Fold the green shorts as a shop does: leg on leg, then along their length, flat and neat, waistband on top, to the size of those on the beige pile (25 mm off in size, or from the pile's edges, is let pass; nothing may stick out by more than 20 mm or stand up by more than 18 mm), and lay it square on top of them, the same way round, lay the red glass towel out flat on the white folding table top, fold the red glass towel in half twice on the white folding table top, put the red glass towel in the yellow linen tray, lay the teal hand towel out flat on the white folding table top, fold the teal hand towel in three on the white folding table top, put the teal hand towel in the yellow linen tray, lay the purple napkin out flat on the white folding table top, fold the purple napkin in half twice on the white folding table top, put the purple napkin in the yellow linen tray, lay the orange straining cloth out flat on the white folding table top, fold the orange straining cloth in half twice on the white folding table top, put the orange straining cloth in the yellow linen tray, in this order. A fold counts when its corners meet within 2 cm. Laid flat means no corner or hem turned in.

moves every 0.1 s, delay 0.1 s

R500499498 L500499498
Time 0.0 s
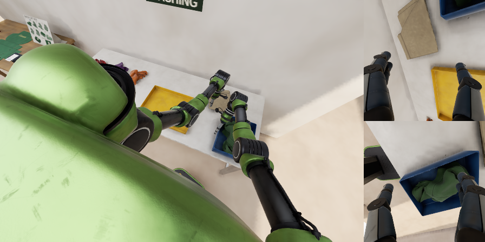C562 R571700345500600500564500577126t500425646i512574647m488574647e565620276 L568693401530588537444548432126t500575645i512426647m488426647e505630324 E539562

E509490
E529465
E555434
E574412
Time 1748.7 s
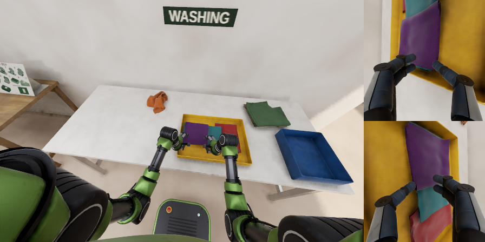C552 R540689356472569567510433573035t500473646i512525647m488525647e555655246 L504689360545569557490567427032t500525645i512475646m488476646e449655262 E508552

R504487495502500500500t500505499i500496499m500497499 L495488496501500499500i500501500
R504487495t500501500i500499500m500499500 L495488496502500499500t500501500i500499500m500499500
R505487495t500504499i500496499m500497499 L495488496i500501501m500500501
R505487495501500500500t500499500i500500501m500500501 L495487497
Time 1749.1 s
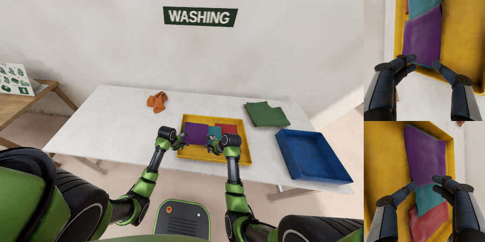C552 R542685354472568568510432572030t500476645i512523646m488524646e555655245 L502685359546568558490568428031t500525646i512476646m488476646e448655261 E508552

R505489495i500500501 L495489498501500500500i500501500
R504492497501500500500i500501500 L496492499t500499500
R502495498
L499498499
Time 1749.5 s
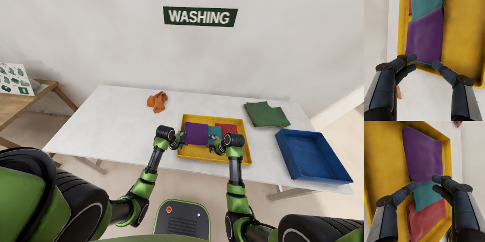C552 R544681353472567569510431572030t500476645i512523647m488524647e555655244 L501681359546567559490569429031t500525645i512477647m488476647e448655260 E508552

hold
hold
hold
B502506500
B506517500
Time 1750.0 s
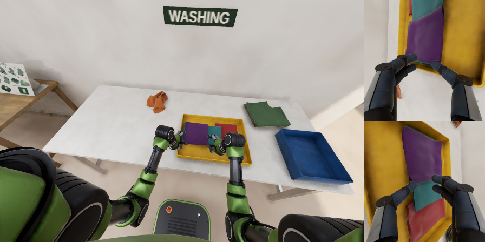C552 R544681353472567569510431571031t500476645i512523646m488524647e555655244 L501681359546567559490569429030t500524645i512477646m488476647e448655260 E508552

B511529500
B514540501
B517549501
B519556501
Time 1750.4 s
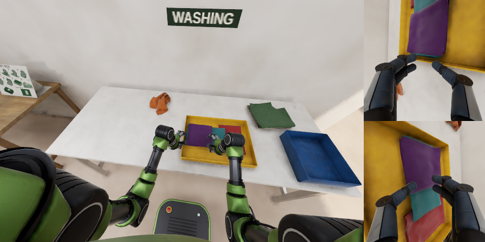C552 R540684348471567569511431571031t500476645i512523646m488524647e550659240 L496684354545567559490570429030t500524645i512477646m488476647e443659256 E508552

B521559501
B521560501
B520558501
B519554501
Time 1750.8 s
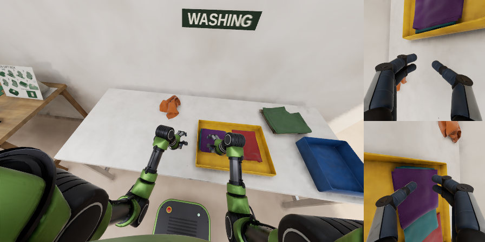C551 R541682352471567569510431571031t500476645i512523646m488524647e552657243 L498683358546567559490569429030t500524645i512477646m488476647e445657259 E508552

B517547501
B513538501
B509527500
L503498497 B505515500
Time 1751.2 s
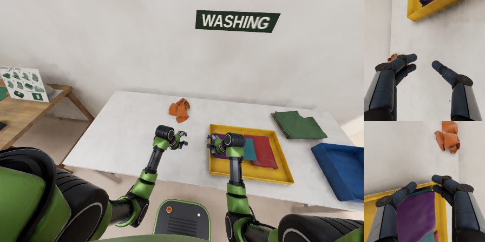C552 R544682350473567569511431571031t500476645i512523646m488524647e555656240 L501682356547567558490569429030t500524645i512477646m488476647e448656257 E508552

hold
hold
hold
hold
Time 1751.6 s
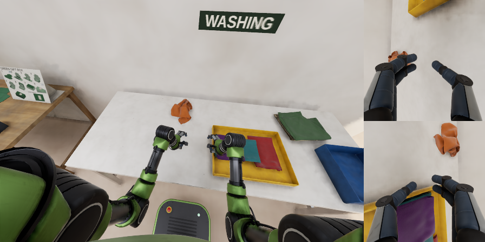C552 R545685354472567569510431571031t500476645i512523646m488524647e556660245 L502685360546567559490570429030t500524645i512477646m488476647e449660261 E508552

hold
hold
hold
hold
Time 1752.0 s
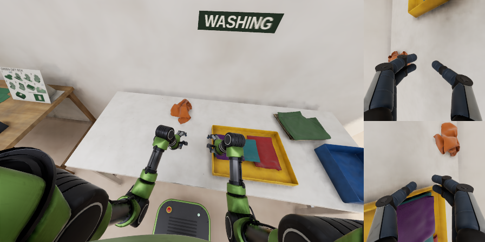C552 R544685355472567569510431571031t500476645i512523646m488524647e555660246 L501685360546567559490569429030t500524645i512477646m488476647e448660262 E508552

hold
L500500504501500501500m500501500
L500501510501500502500
L500502518502500504500
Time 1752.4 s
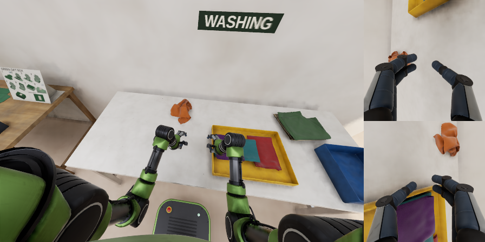C552 R544685355472567569510431571031t500476645i512523646m488524647e555660246 L501685361546567559490570429030t500524645i512477646m488476647e448660262 E508552

L500504523503499506500m500501500
L500505525504499507500t500497499i500503499m500503499
L500506526504499507500t500499500i500501500m500501500
L499506526504499506500t500497499i500503499m500503499
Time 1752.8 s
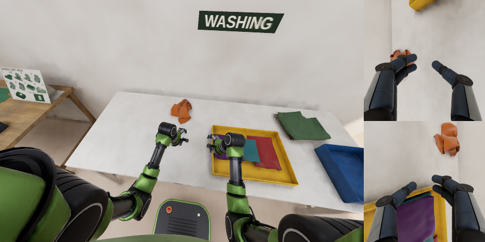C552 R544685355472567569510431571031t500476645i512523646m488524647e555660246 L501687368541567561486571431029t500524645i512477646m488478647e450659268 E508552

L499507526504499506500t500493498i500505499m500506498
L498508526504499507500t500500501i500500501m500499500
L498510526504500507500t500502501i500498501m500499501
L498510526504500507500i500498501m500497501
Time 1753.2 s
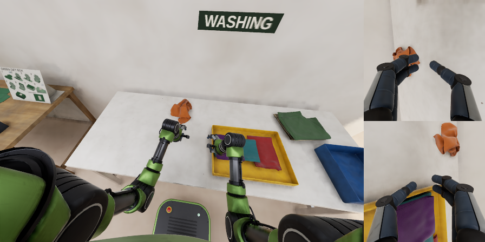C552 R544685355472567569510431571031t500476645i512523646m488524647e555660246 L501690378535568565481573434020t500519644i512481646m488482645e453657274 E508552

L498510525504499507500t500501500
L498511525503498506500
L497511525503497504500
L497512524502497502500
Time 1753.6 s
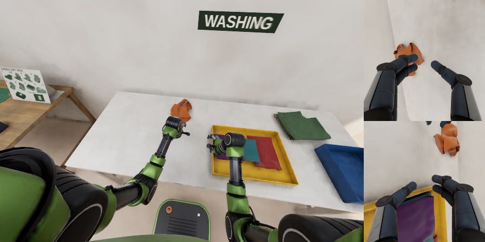C552 R544685355472567569510431571031t500476645i512523646m488524647e555660246 L500694387529567568476574437026t500522645i512479647m488479646e456656281 E508552

L496513524502496500500t500501500
L496514522502496500500t500497499i500503499m500503499
L495515522502496500500t500501500i500501500m500499500
L494516521502496500500t500496499i500504499m500503499
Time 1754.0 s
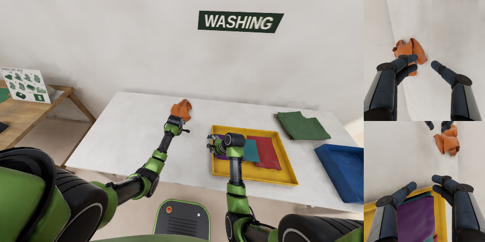C552 R544685355472567569510431571031t500476645i512523646m488524647e555660246 L499698396525566571477575438026t500522645i512479646m488479646e457653287 E508552

L494517520501496499500t500492497i500506498m500506498
L495514516501496499500t500488496i500509497m500509497
L496511512t500503501i500498501m500498501
Lt500507503i500495502
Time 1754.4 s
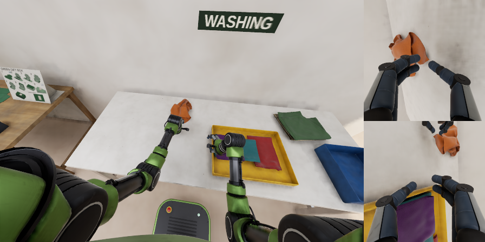C552 R544685355472567569510431571031t500476645i512523646m488524647e555660246 L497704403522565573481576438013t500515642i512485645m488484644e459651292 E508552

L498502502
hold
hold
hold
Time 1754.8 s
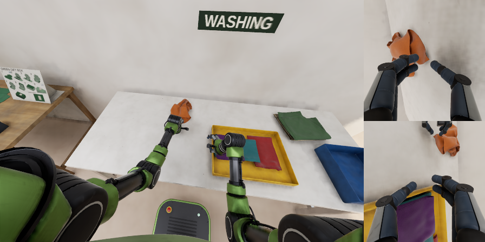C552 R544685355472567569510431571031t500476645i512523646m488524647e555660246 L496706405522565573482576438024t500521645i512480646m488480646e459650293 E508552

L502499499501497500500
L504499500501495500500
L506500499501492500500
L508500499501490500500
L509501500501488500500
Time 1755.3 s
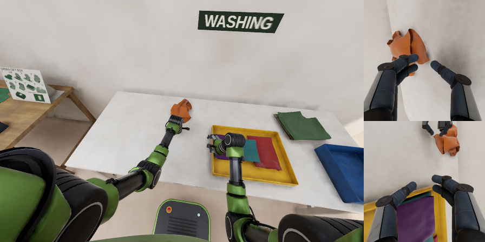C552 R544685355472567569510431571031t500476645i512523646m488524647e555660246 L497706405518564575485577438024t500521645i512480647m488480646e460650293 E508552

L509501501501488500500
L508501502501488500500
L507500502501488500500
L505501502501488500500
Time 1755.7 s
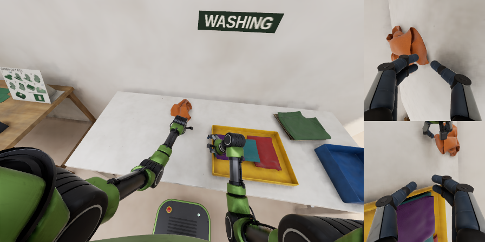C552 R544685355472567569510431571031t500476645i512523646m488524647e555660246 L500707406507563577494578437024t500521645i512480647m488480646e463649295 E508552

L504501503502488500500
L503501503502488500500
L503502503502487499500
L502503504501487500500
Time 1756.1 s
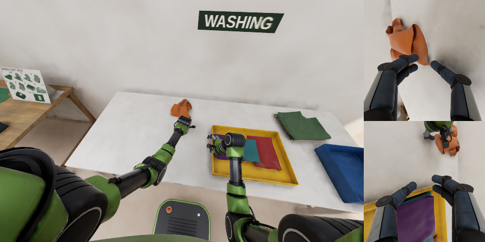C552 R544685355472567569510431571031t500476645i512523646m488524647e555660246 L501707407495562579503579438024t500521645i512480647m488480646e466647297 E508552

L501503506501488500500
L501503505501490500500
L500502504501493500500
L500501502501496500500
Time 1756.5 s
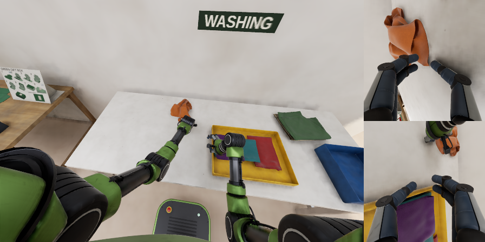C552 R544685355472567569510431571031t500476645i512523646m488524647e555660246 L501709409484561578512580441024t500521645i512480647m488480646e469644301 E508552

hold
hold
hold
hold
hold
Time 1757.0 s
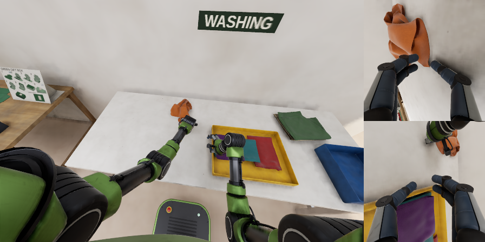C552 R544685355472567569510431571031t500476645i512523646m488524647e555660246 L502709410481560578514580442024t500521645i512480647m488480646e470643302 E508552

L499499499
hold
hold
L499500499
hold
L499501499
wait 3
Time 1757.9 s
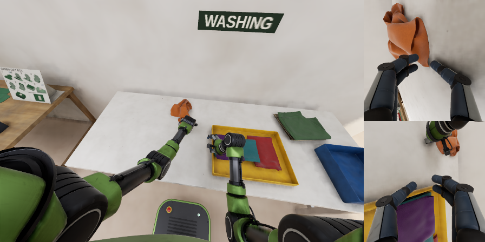C552 R544685355472567569510431571031t500476645i512523646m488524647e555660246 L501709410481560578514580442024t500521645i512480647m488480646e470643302 E508552

L499498500499500500500t500500501m500501500
L499495500t500500501m500500501
L499492501497501499500t500496499i500503499m500503499
L498490502497502499500t500499500i500501500m500501500
L497490505496502499500
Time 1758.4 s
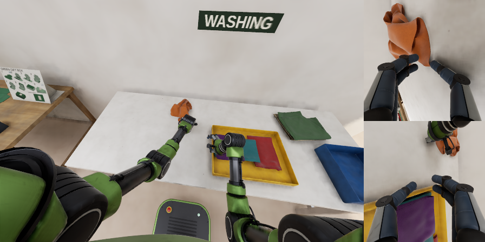C552 R544685355472567569510431571031t500476645i512523646m488524647e555660246 L501708410482562576514579440021t500519645i512481646m488481646e470643302 E508552

L496493508497502499500t500501500
L496496510497502499500
L495498511498502499500
L495499511498502500500
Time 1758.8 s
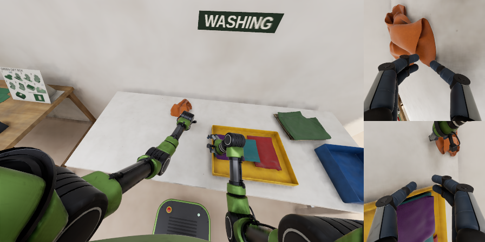C552 R544685355472567569510431571031t500476645i512523646m488524647e555660246 L500706413484565574513576436022t500520645i512481646m488481646e470641305 E508552

L496498511498502500500
L496498511498502500500t500496499i500503499m500503499
L497500511499503499500t500501500i500500501m500500501
L497502510499503499500t500496499i500503499m500503499
